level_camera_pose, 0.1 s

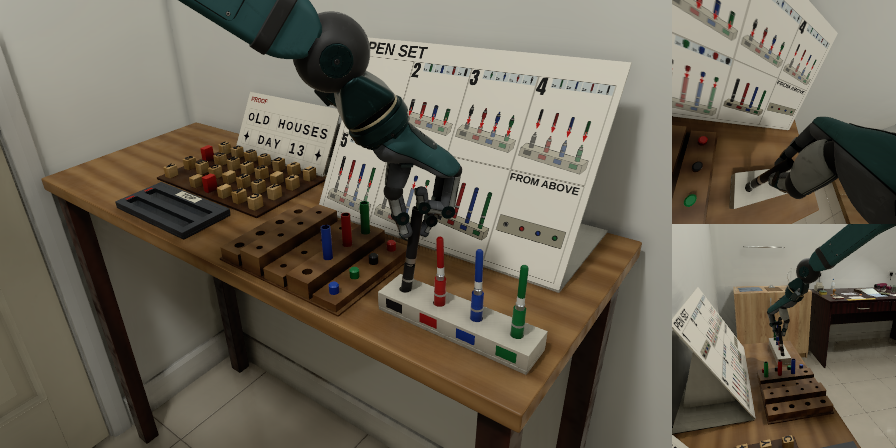R 76 340 595, -10 99 -1, 98 10 15, 2, tips 14 33 124, 17 56 126, 7 44 69. Camera 1257, -3 48 87, 100 7 0
R519585399490599499598510515002t500500500i500500500m500500500

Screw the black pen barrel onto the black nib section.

R519585399490599499598510515007t502496500i499505500
